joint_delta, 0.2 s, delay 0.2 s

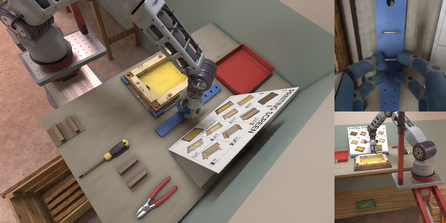R joints -27 50 78 0 52 25, 889 308 852, 0 0 -100, 100 3 0, 21, tips 18 -18 147, 18 19 146, -18 14 145, -18 -15 145. Torso joints 380. Base. Camera 1036 -15 1505, -27 35 -90, 65 75 10

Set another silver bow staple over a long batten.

R500494495500511500485t500503499i500496499m500500501r500500501 B500500500
